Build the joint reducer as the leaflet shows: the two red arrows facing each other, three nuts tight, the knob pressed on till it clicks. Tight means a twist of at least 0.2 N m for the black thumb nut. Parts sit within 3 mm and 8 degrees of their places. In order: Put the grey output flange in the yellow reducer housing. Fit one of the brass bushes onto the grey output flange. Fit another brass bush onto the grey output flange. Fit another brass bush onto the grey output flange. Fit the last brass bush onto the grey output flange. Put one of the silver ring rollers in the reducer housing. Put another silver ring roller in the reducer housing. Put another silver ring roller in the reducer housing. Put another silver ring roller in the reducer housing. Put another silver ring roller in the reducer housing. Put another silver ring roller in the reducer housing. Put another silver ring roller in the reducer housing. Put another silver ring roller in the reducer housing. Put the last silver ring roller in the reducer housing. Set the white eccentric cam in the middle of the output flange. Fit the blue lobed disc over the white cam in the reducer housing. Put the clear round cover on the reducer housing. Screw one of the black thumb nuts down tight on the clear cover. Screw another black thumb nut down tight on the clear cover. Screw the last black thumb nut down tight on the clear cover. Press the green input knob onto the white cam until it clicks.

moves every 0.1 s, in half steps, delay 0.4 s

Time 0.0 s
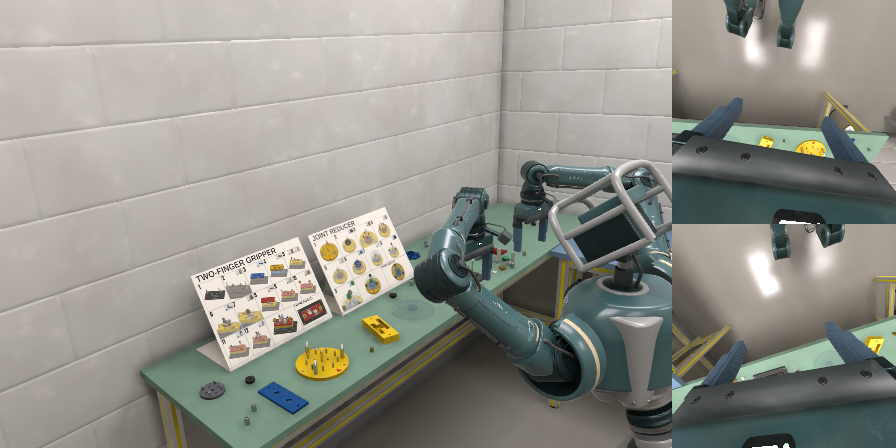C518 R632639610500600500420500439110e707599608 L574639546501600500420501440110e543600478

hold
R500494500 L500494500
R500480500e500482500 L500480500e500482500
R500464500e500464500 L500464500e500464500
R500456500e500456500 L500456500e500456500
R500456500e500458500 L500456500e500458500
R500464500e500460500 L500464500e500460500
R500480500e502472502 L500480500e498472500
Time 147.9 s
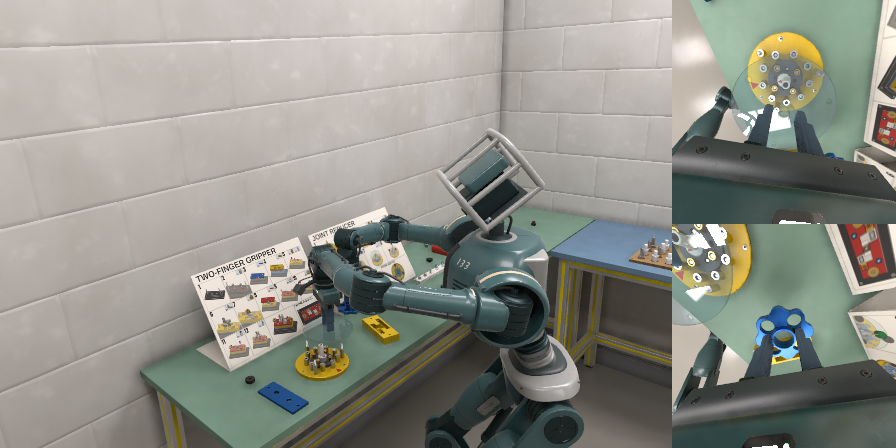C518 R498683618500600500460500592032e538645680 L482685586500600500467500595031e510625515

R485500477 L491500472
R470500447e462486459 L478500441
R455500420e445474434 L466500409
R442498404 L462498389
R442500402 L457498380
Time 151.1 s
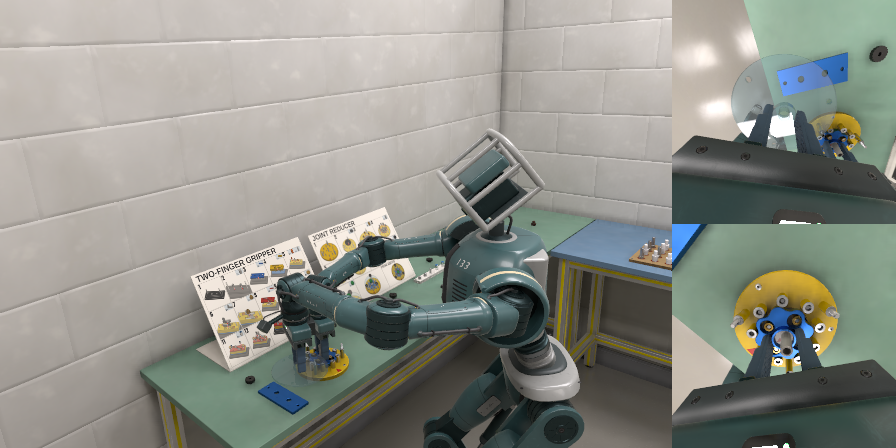C518 R477703579500600500460500592032e519650642 L465684537500600500467500595031e517626481

hold
hold
hold
hold
R500470500 L502500512
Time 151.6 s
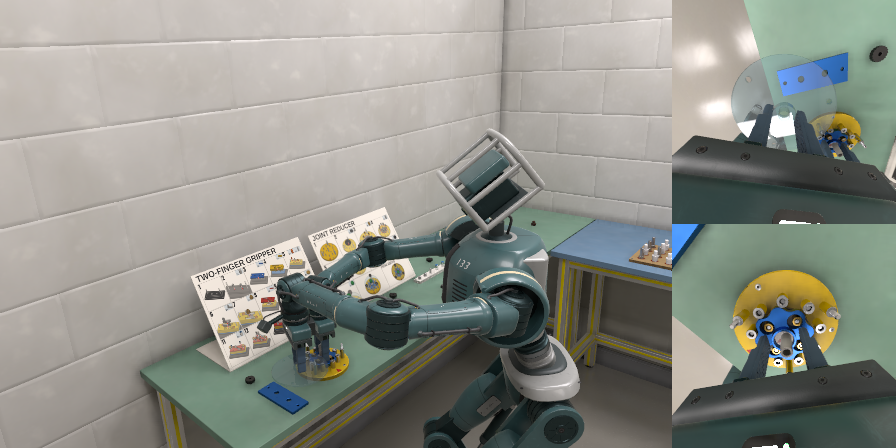C518 R476704579500600500460500592039e519650642 L465685537500600500467500595031e517626481

R502442502 L505500524
R509430516500498500500 L509498536500502500500
R519434533500494500500 L512498546
R530454553500488500500 L514500557
R541476566500484500500 L516500563
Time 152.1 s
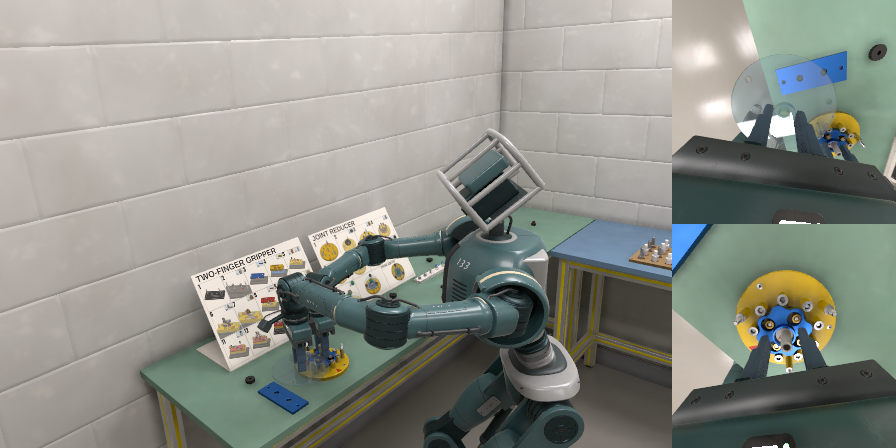C518 R477699579500600500460500592039e519649642 L465685538500600500467500594031e516626482

R549492580500482498500 L517500565e488494545
R556496590500480498500 L517498565e490492546
R560500600500478498500 L516498563e490498546
R562500606500478498500 L516500559e492498544
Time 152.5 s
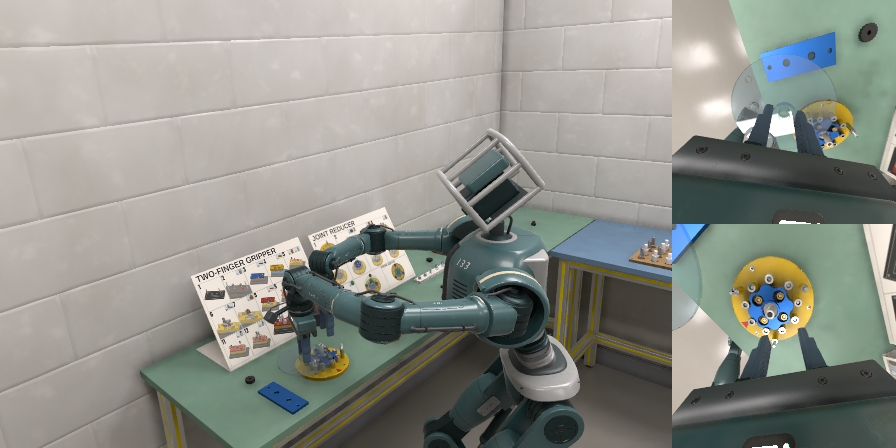C518 R482687588499600500454500589039e520643650 L468685549500600500468500595031e514626488

R564500606500478498500 L514502555
R566502606502476498500 L512504552
R564502608502476498500 L512506546
R564500608500476498500 L512508542
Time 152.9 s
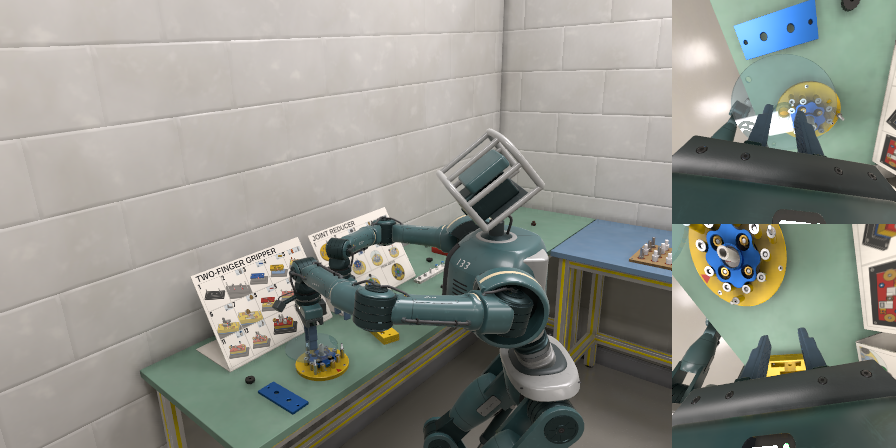C518 R494687609499600500441500581039e531643671 L472685564500600500468500595031e512625498

R566500608500476498500 L510512540
R564500608500476498500 L509518538
R564500606500476498500 L507522528
R564500606500478498500 L503524514
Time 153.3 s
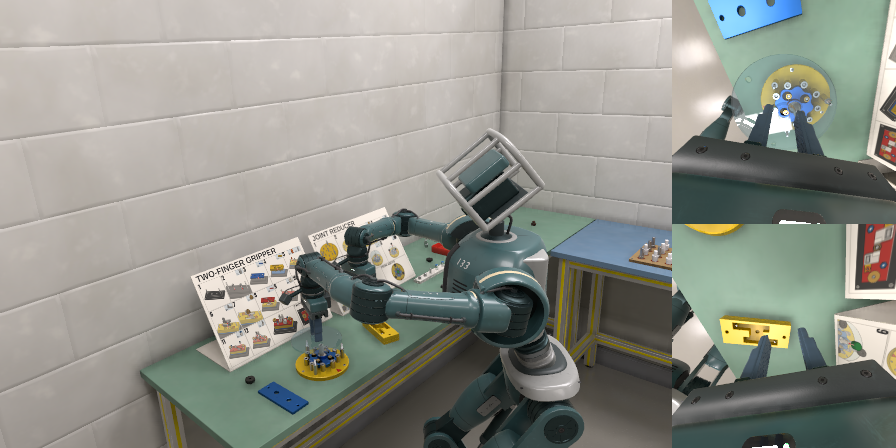C518 R508687633499600500428499569039e550644691 L475686575500600500468500595031e510626507

R564500606500478498500 L502522506
R562500606500476500500 L500516502e500502502
R562500606500476500500 L500508500
R564500608502476498500e604488486
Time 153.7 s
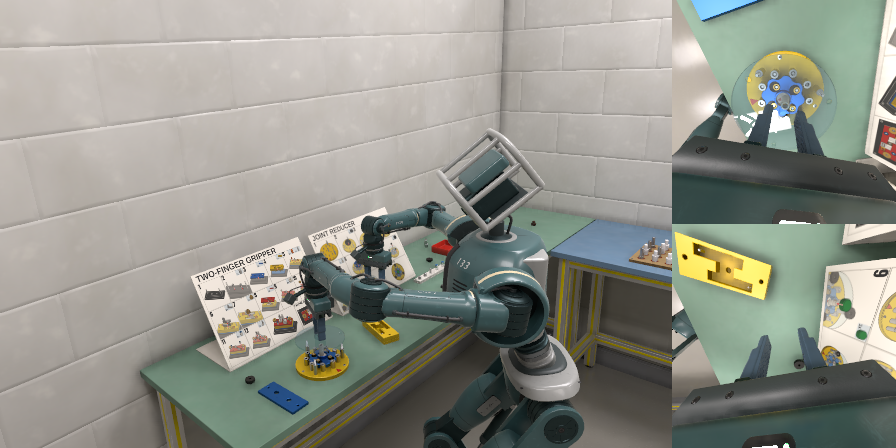C518 R522687657500600500416500554039e578642703 L476690582500600500468500595031e510629514

R564500608502476498500e591496480
R564500606500476500500e579490475
R564500606500476500500e567490475
R562498606502476500500e551494478
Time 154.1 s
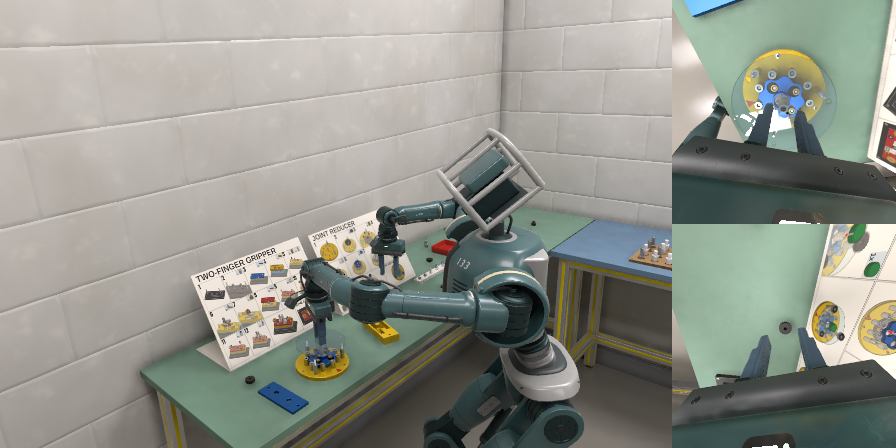C518 R536687681500600499408500539039e605637704 L476693582500600500468500595031e509630515

R562500606500476500500e537496483
R564502608500476498500e531500485
R564500608502476500500
R562500606502476500500
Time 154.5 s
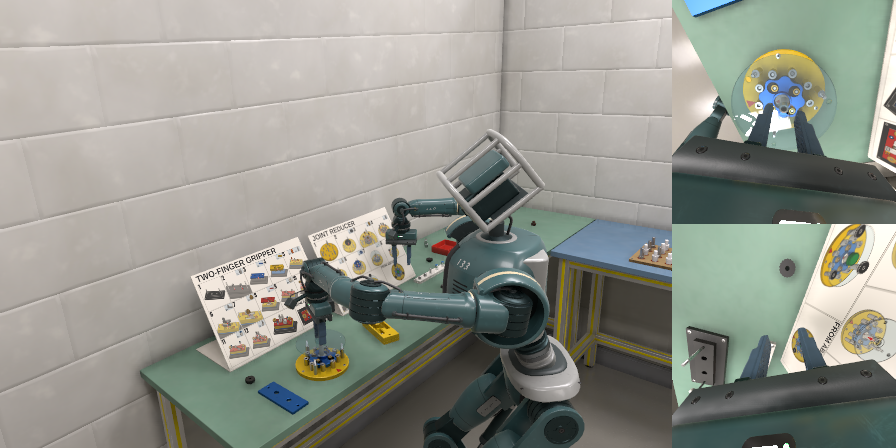C518 R549687705500600500402500521039e623635699 L476693582500600500468500595031e510630514

R562498606502476498500
R562500604500476498500e488502506
R558504598500478500500e478508513
R551510588502480500500
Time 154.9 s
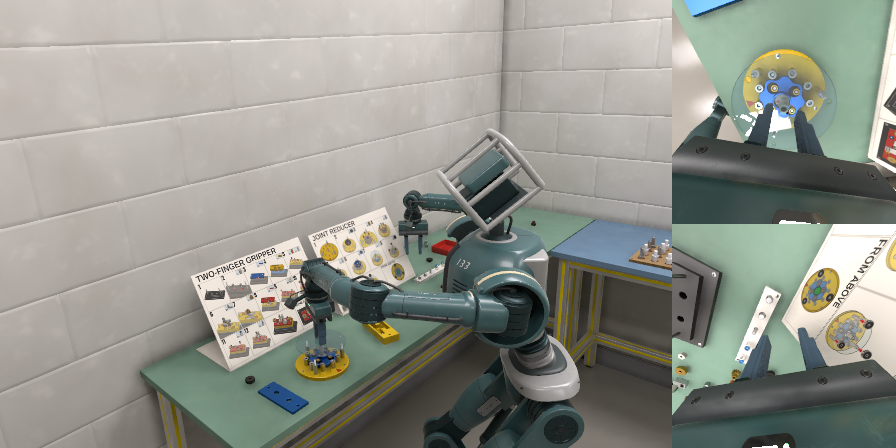C518 R563687729499600500400499504039e631635695 L476693582500600500468500595031e509630514

R541522576502482498500
R534532563502486498500
R520538539502490500500
R507534518
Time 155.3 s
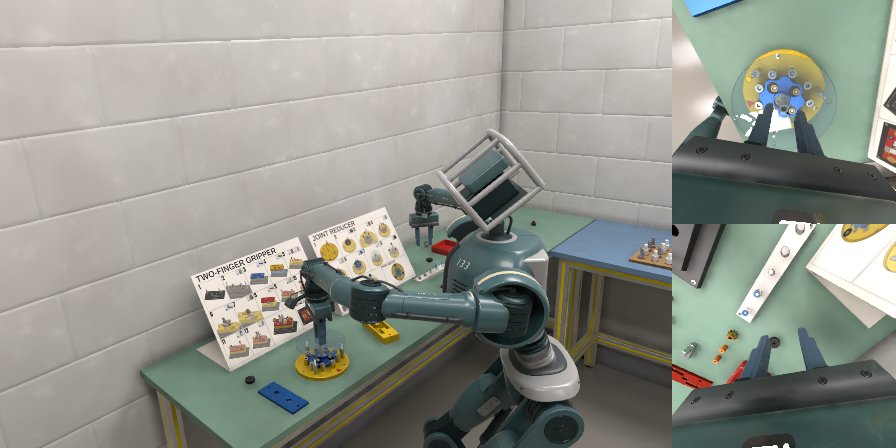C518 R577687752499600499401499487039e629635696 L476693582500600500468500595031e509630514

R500520506
hold
hold
hold
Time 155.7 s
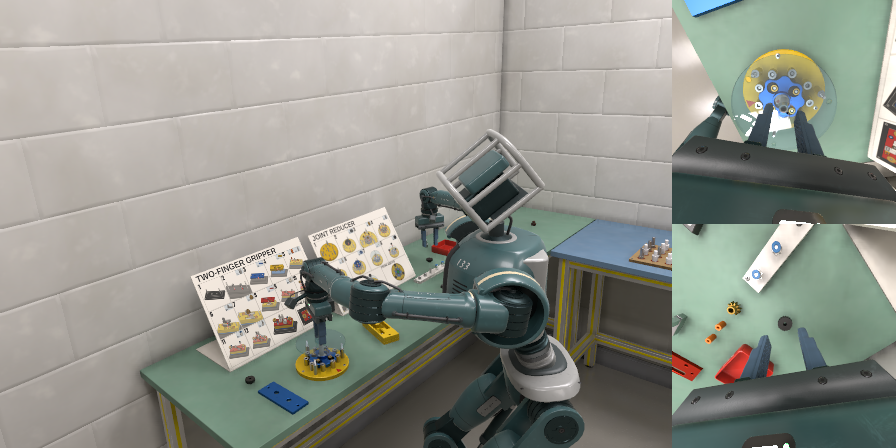C518 R583694763500600500403500478039e623636699 L476693582500600500468500595031e510630514

hold
hold
hold
R498516500500500500496 L500502500
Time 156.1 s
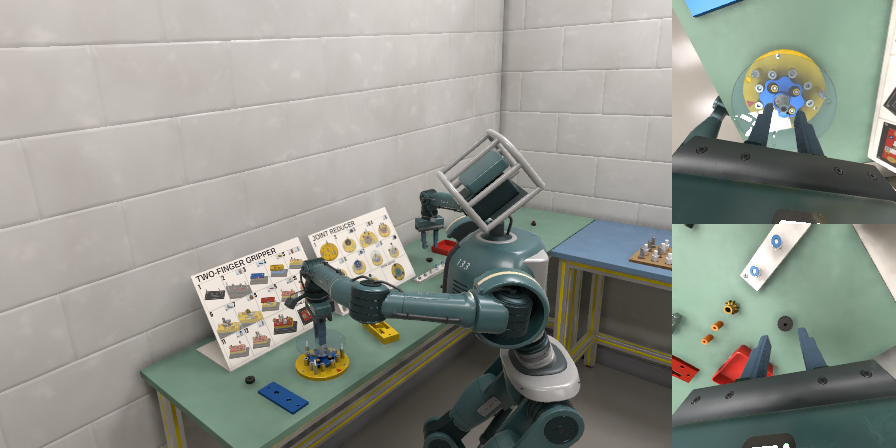C518 R583696764500600500403500478039e623636699 L476693582500600500468500595031e510630514

R496532502 L502506500
R496542504 L502512500
R500544502 L500518500
R500538500 L498524500
R500532500 L500528500
R500526500 L500524500
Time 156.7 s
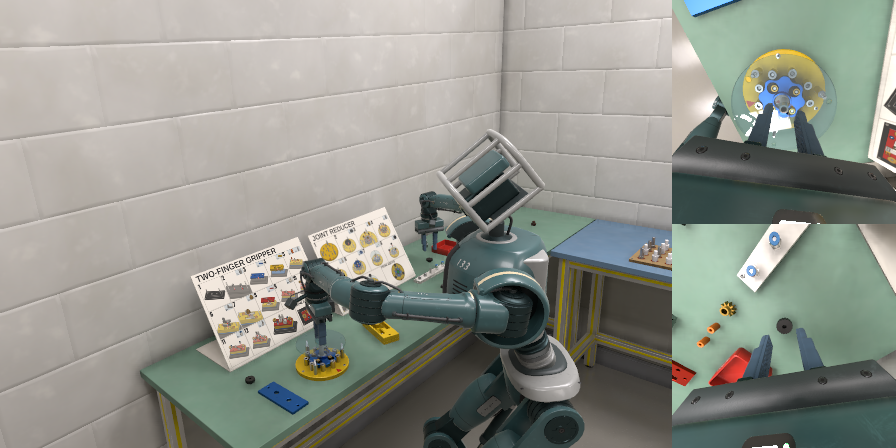C518 R583700764500600500403500478035e622637699 L477694582500600500468500595031e509630514

R500518500 L500516500
R500510500 L500506500
hold
hold
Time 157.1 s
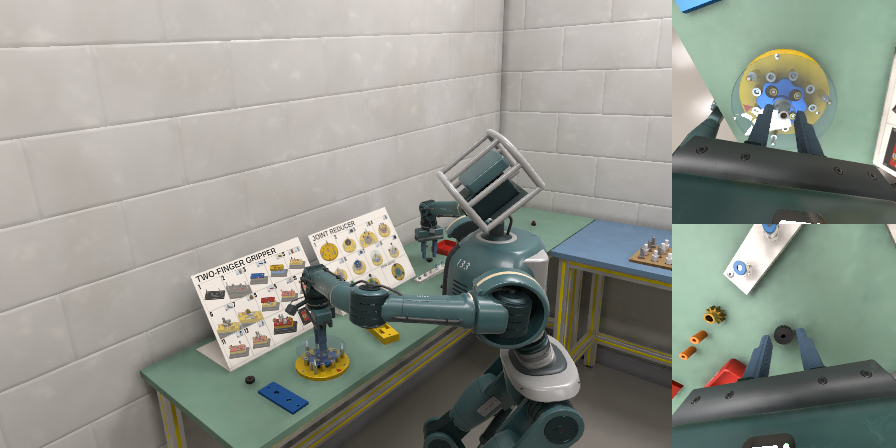C518 R583708764500600500403500478035e620638700 L476699582500600500468500595031e509633515

hold
R500500500500500500465 L500502500500500500511
hold
hold
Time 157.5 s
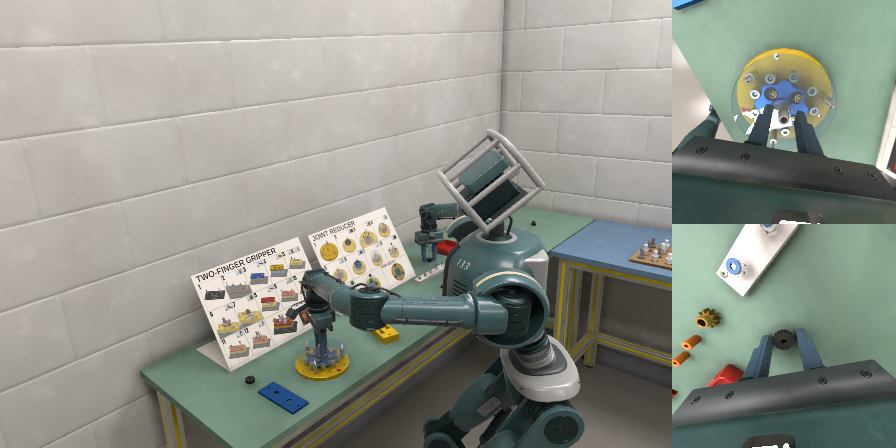C518 R583711764500600500403500478035e620638700 L476701582500600500468500595031e509634515

hold
hold
hold
hold
hold
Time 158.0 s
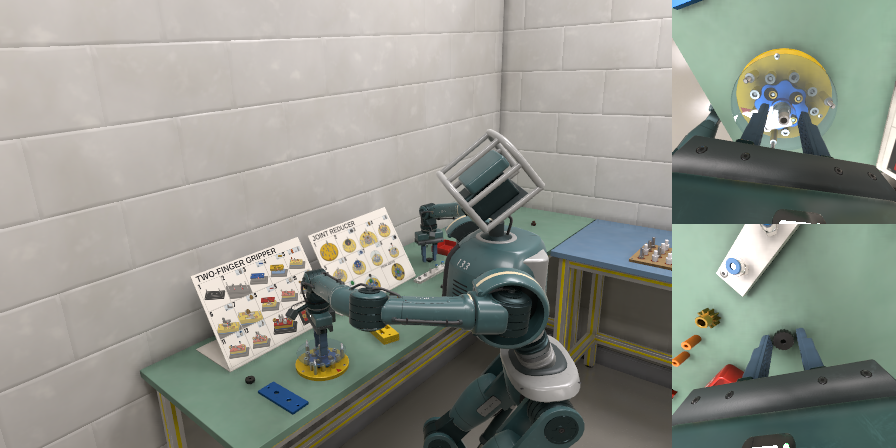C518 R583711764500600500403500478035e620639700 L476701582500600500468500595042e509635515

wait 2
R500470500e510504498 L500488500
R500440498 L500474500
R498416494500498500500 L500460498
R492404488498496500500 L500456496500498500500e502470500
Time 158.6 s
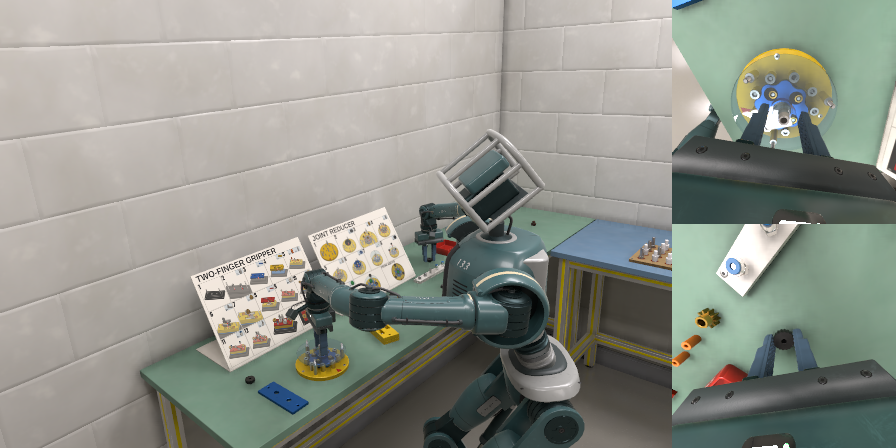C518 R583711764500600500403500478026e620639700 L476701582500600500468500595042e509635515

R481422467498492500500 L493458486500486500500
R468450441500484498500 L487464472500474500500
R455470422500480498500e531496485 L483476465500466500500
R448486410498476500500e529502485 L481486463500464500500
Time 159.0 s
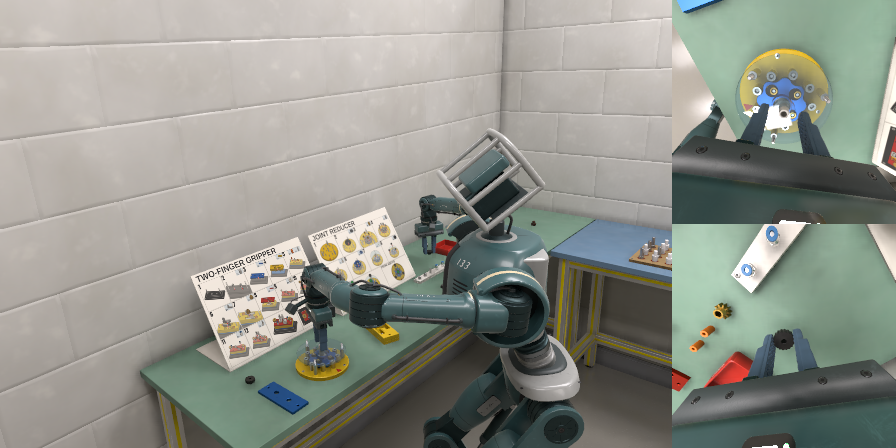C518 R583699764500600501403500477026e622637699 L476696582500600500468500595042e509632514

R442496400498472502500e522502489 L478492461500460500500
R438500392498472500500e512500494 L476494457500458500500
R438502388498472500500e504500498 L476496453500456500500
R438502388496470500500e492502504 L474498449500452500500
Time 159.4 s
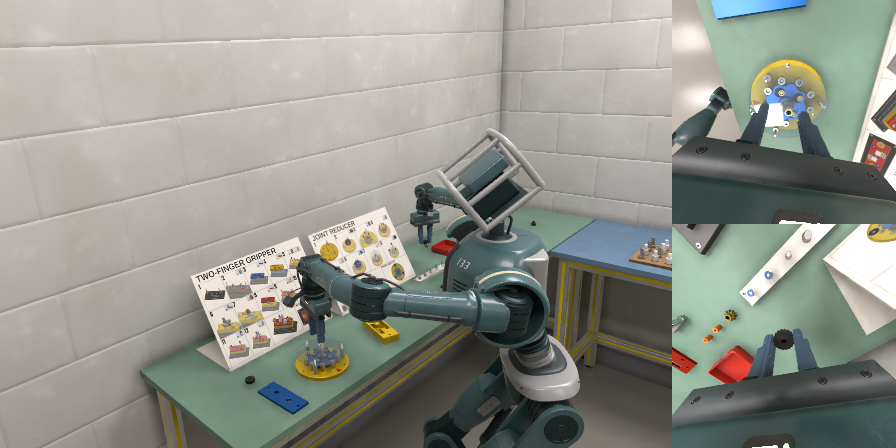C518 R576686752500600501406501467026e628635697 L474688577500600500452500588042e510627510

R438502388496470500500e480504511 L474500447500448500500
R436502388498472500500e471504515 L472500445500444500500
R436502388498472502500e463504517 L470500443500444500500
R438502388498470500500e451504522 L470500441500444500500
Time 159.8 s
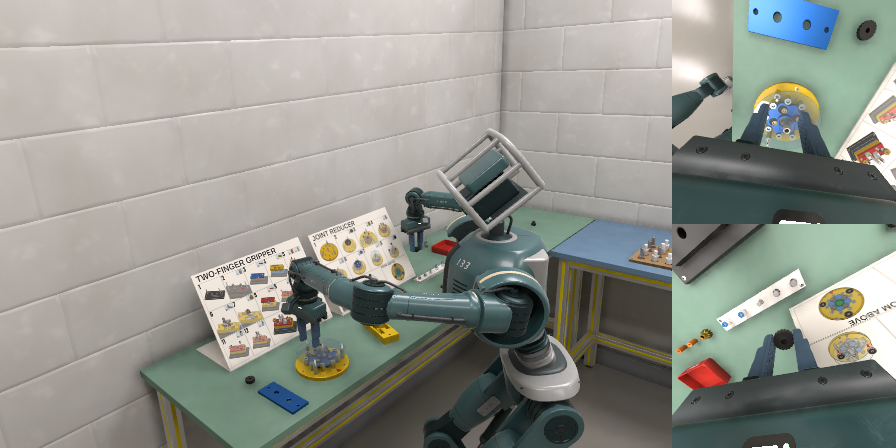C518 R564686729500600501415501448026e631635695 L469687567500600500427500568042e511626504

R438500388498470500500e437510526 L470498443500444500500
R436500388498470500500 L472500445500448500500
R438502390498472500500 L476502451498454500500
R438502390498472500500 L478502459498458500500
